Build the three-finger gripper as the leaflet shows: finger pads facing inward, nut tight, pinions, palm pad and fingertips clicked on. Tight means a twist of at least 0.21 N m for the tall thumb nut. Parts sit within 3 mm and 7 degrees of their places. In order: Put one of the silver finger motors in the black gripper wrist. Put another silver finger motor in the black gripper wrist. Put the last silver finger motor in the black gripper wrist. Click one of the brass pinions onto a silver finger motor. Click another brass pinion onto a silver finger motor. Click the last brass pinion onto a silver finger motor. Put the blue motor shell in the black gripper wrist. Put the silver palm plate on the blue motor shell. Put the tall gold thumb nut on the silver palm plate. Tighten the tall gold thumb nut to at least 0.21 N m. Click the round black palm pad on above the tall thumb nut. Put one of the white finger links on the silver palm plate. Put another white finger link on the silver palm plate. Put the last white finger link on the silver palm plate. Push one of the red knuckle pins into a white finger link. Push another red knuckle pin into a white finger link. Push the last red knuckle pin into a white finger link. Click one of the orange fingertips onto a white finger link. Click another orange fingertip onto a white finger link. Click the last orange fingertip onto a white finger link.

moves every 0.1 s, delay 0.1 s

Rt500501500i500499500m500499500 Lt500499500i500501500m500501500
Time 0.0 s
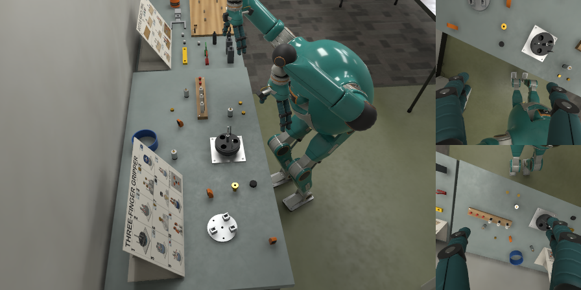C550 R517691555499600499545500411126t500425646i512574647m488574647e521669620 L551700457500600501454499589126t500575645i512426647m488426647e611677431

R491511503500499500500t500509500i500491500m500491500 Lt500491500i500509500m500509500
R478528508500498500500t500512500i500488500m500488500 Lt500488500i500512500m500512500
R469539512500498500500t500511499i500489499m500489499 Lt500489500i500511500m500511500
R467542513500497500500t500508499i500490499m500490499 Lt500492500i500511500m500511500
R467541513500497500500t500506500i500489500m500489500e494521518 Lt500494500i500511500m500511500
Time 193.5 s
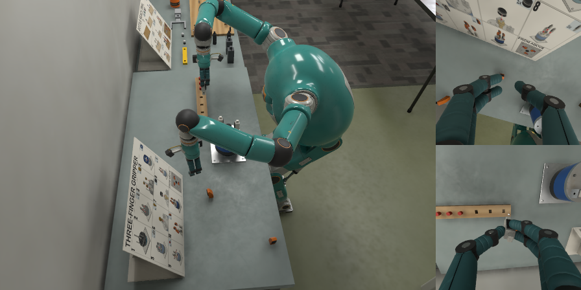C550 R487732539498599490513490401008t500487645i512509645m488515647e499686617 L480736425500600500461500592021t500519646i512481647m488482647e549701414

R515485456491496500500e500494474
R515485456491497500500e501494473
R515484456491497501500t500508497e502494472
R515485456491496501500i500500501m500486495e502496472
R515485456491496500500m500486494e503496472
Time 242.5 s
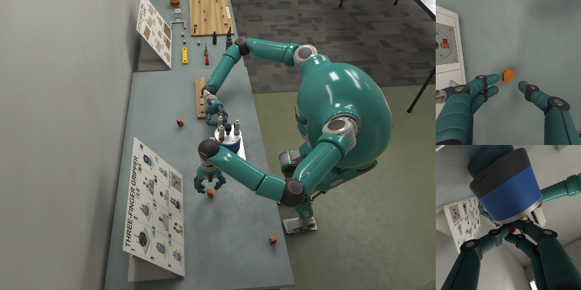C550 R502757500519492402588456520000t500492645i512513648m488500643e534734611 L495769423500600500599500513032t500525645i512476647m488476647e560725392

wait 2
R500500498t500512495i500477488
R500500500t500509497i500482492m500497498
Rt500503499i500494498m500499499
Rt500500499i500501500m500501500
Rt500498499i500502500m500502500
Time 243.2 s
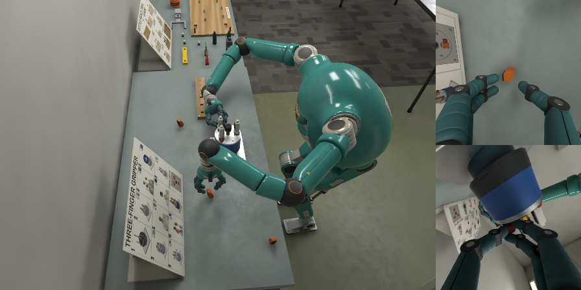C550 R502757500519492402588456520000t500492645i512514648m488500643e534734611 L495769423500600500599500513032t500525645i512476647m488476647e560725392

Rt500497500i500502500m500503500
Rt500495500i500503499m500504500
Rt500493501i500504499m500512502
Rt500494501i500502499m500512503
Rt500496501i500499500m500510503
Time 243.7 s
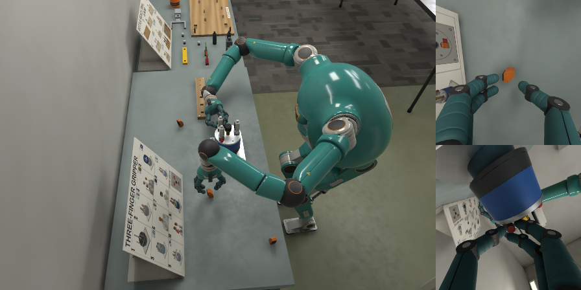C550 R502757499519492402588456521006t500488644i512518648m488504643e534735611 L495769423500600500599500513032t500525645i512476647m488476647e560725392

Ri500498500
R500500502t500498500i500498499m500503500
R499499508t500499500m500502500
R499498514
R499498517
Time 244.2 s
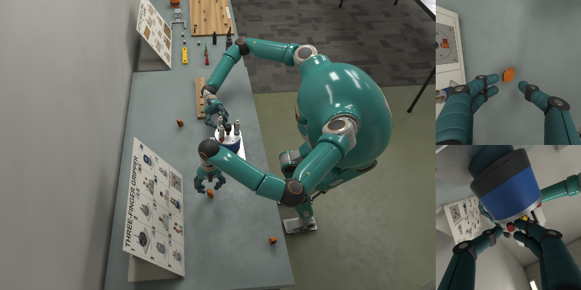C550 R502757500519492402588456521017t500482645i512517647m488516646e534734612 L495769423500600500599500513032t500525645i512476647m488476647e560725392

R499499516
R499499509
hold
R500500500
hold
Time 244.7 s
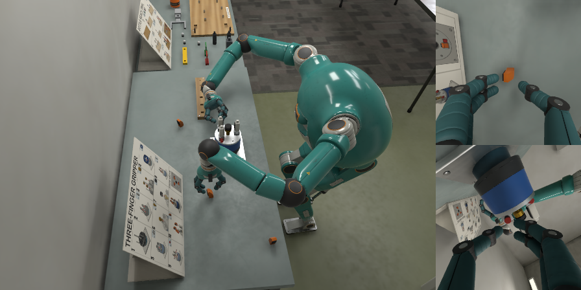C550 R501756507519492402587456520017t500482645i512517646m488516646e536733615 L495769423500600500599500513032t500525645i512476647m488476647e560725392

R500500502501499502500t500495500i500505500m500505500 L500502500
R499498511506499512500t500492500i500507500m500508500 L501510503500498500500
R497496520510500523500 L502520506500496499500
R497496525512499527500e509470514 L502524505
R496497526512497528500t500499500e510471513 L500523501t500496500i500504500m500504500
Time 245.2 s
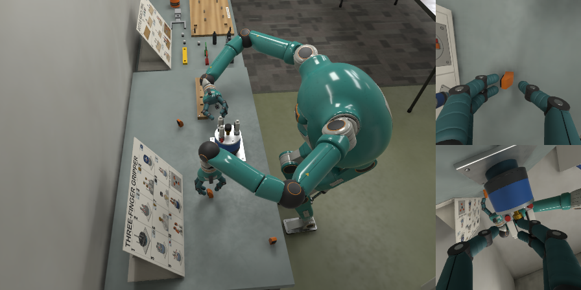C550 R501756513520506402595475518031t500475645i512523646m488523646e538728618 L495775425501600500599499516032t500525645i512476647m488476647e560727392

R496497525512495528500e510473510 L500514499t500488500i500511500m500512500
R497497525512494527500e509476509 Lt500494498i500505499m500505499
R496496526512492527500 L500499500500500501500t500498500i500502500m500502500
R497500526513490527500 Lt500499500i500501500m500501500
R496495525512489527500 L499498500t500489497i500508498m500509498
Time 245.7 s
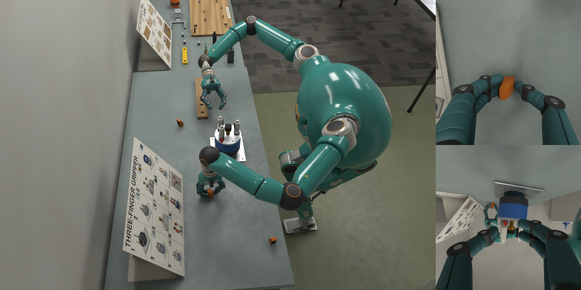C550 R498755528519539410594521528032t500474645i512524646m488524646e544714624 L495780425500600500599500516019t500518645i512482646m488482646e561730392

R497498525512488525500 Lt500480492i500515494m500516494
R497498525513486524500 Lt500478489i500518492m500519492
R496499524513485523500 Lt500481490i500515494m500517493
R496499524513483522500 Lt500481491i500514495
R497499524514482521500 L500499500t500482492i500513495
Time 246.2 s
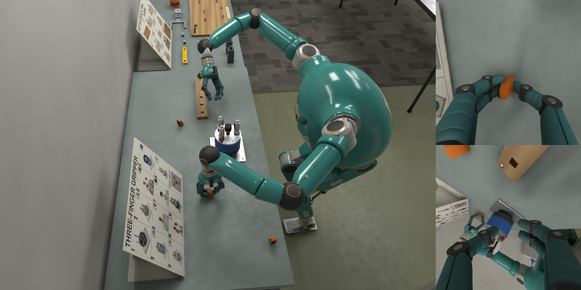C550 R496754542515566427566549558032t500474645i512524646m488524646e548707627 L495779425500600500599500516012t500514644i512486645m488484646e561730392

R497499524514481520500 L500496500
R497500525513480519500e502490499 L500491500t500483492i500513495m500516494
R496501525514479518500e502491499 L500485500
R497501524514478517500e501491498 L500482500i500512495
R497502524515477515500 L500489500t500484493i500512496
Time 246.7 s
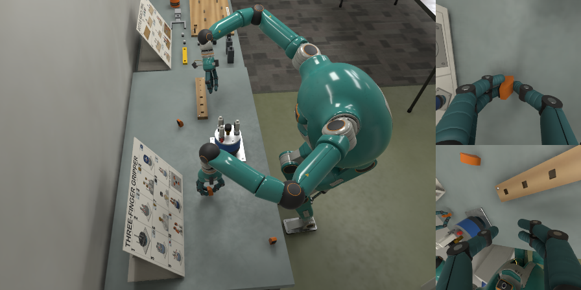C550 R494755556510587452520545587032t500474645i512524646m488524646e550702627 L495775425500600500599500516012t500515644i512486645m488484646e561728392

R497502524515477513500 L500496499
R497503524515476511500 Lm500515495
R496503524516475509500
R496504525516474508500
R496504526514473507500
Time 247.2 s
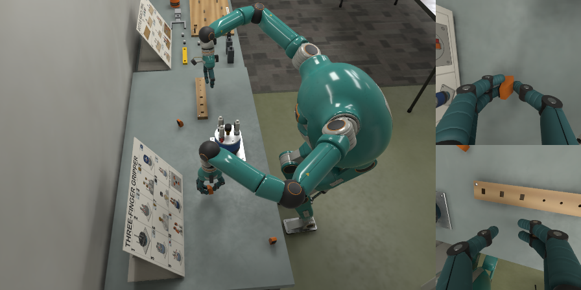C550 R493756570504598483470517594032t500474645i512524646m488524646e549699625 L495773425500600500599500516012t500515645i512486646m488484646e561727392

R496505529511471506500e504498503 Lt500485493i500510496m500514494
R496506531509469504500e507499506 Lt500486494m500513495
R496506527505466503500e507504508
R497508520501463501500e506504507
R498509512500463500500
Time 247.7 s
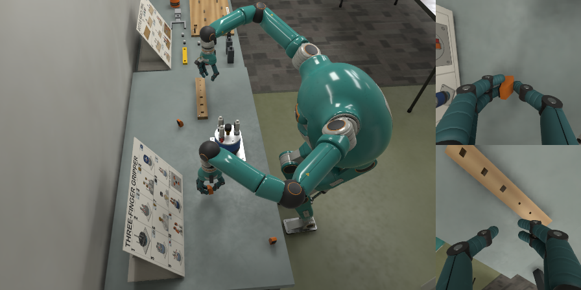C550 R491759585499600500426499567032t500474645i512524646m488524646e551699627 L495773425500600500599500516012t500515645i512486646m488484646e561727392

R499508505500463500500
R500509501500463500500 L500500500
R500508500499466500500
R500505500500478500500
R500502500500492500500
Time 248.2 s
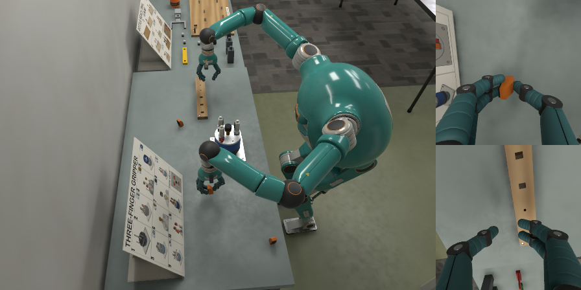C550 R490764588499600500400499505032t500474645i512524646m488524646e552702629 L495773425500600500599500516012t500515645i512486646m488484646e561727392

hold
hold
L503480507
L506461514500501500500
L511459524500502500500e494475506
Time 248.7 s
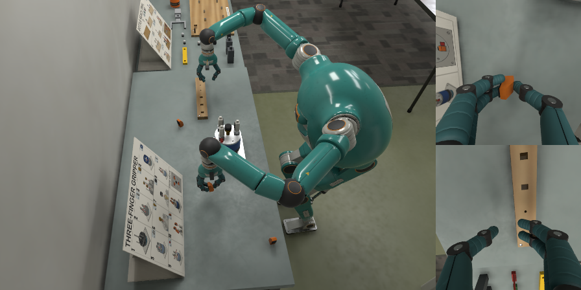C550 R490764588499600500400499497032t500474645i512524646m488524646e552702629 L496770426500600500599500516012t500515645i512486646m488484646e560725392

L515467533499503499500e493473508
L517471537499503499500e493474509
Re500500500 L518472539500503499500e493474511
L518471539500503499500i500509497e493473513
L518473539500503499500e491476516
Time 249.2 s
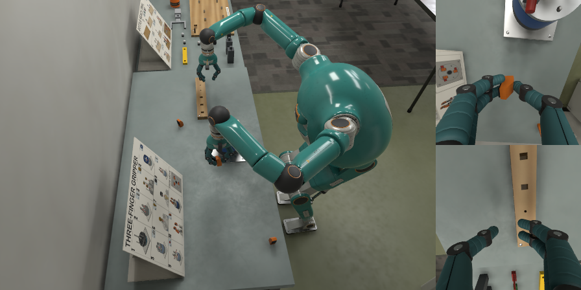C550 R490764588499600500400499498032t500474645i512524646m488524646e552702629 L503751443500600499599500511012t500515645i512486646m488484646e557712397

L517473539500503499500e492475517
L517473539500503499500e492475519
L518472540500503500500e493473521
L518473539500503500500e494473523
L517472539500503499500e495471526
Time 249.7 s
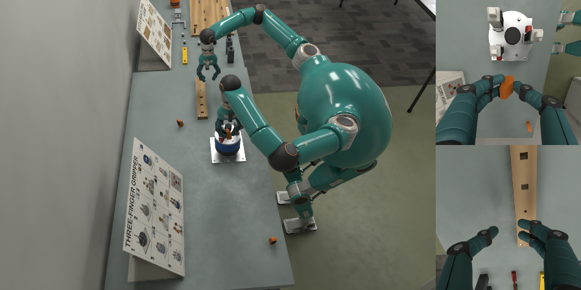C550 R490764588499600500400499498032t500474645i512524646m488524646e552702629 L513736465501600499600499505012t500515645i512486646m488484646e552697407

L517476538500503499500e496472527
L515493534e495484521
L512511527500502500500
L507513515
hold
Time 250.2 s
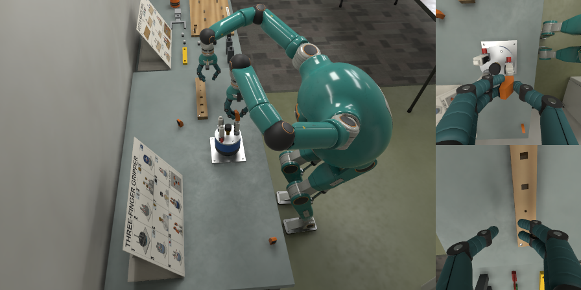C550 R490764588499600500400499498032t500474645i512524646m488524646e552702629 L521729484501600498600499500012t500515645i512486646m488484646e549687419

hold
hold
hold
L499504501502500499500
L499508501503501499500
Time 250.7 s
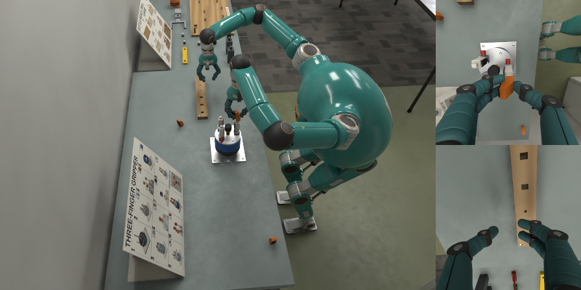C550 R490764588499600500400499498032t500474645i512524646m488524646e552702629 L522730486502600499600498500012t500515645i512486646m488484646e548688420

L500508501
L500506501
L500504500
hold
hold
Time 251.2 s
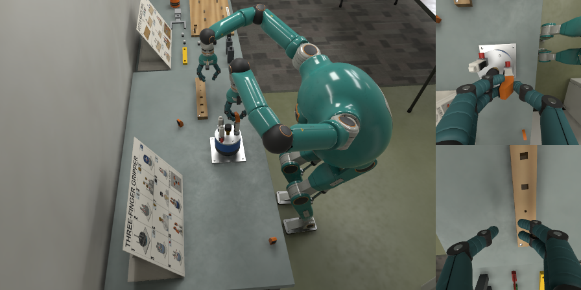C550 R490764588499600500400499498032t500474645i512524646m488524646e552702629 L522733486502600501600498499012t500515645i512486646m488484646e548690418

hold
L500506500
L500510500
L500511500
L500511500
hold
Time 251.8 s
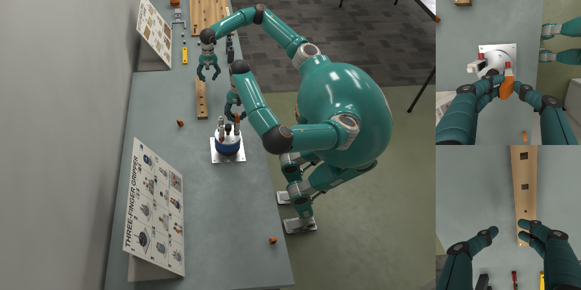C550 R490764588499600500400499498032t500474645i512524646m488524646e552702629 L522735486502600501600498499012t500515644i512486646m488484646e548691418

hold
L499502499i500510496m500515494
L500497499
L500496500
hold
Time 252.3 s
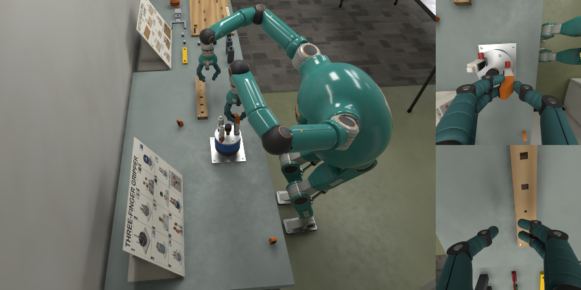C550 R490764588499600500400499498032t500474645i512524646m488524646e552702629 L521735486502600501600498499012t500515645i512486646m488484646e548691418

hold
Lt500493497i500505498m500507497
Lt500499500i500501500m500501500
Lt500501500i500498500m500499500
Lt500502500i500497500m500497500
Lt500503500i500496500m500496500
Li500497500
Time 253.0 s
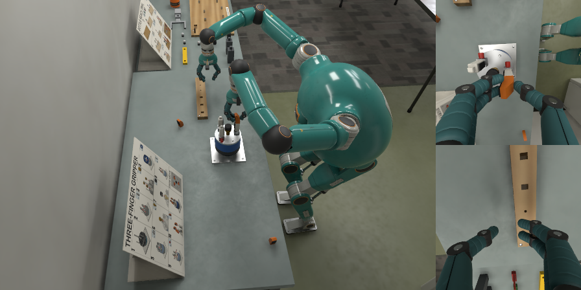C550 R490764588499600500400499498032t500474645i512524646m488524646e552702629 L521734486502600501600498499017t500517645i512484646m488482647e548690418

Lt500503500i500497500
Li500497500
Lt500502500
hold
L500493500t500504500i500496500m500497500
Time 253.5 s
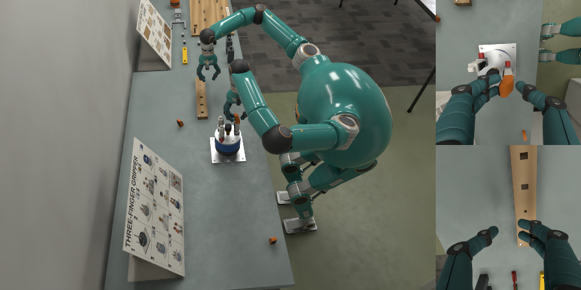C550 R490764588499600500400499498032t500474645i512524646m488524646e552702629 L521734486502600501600498499024t500521645i512480646m488479647e548690418

L500479500
L498469498500499500500t500503500m500497500e506485504
L496467493500497500500e507484503
L491479483500492500500e508492494
L483501470500485500500
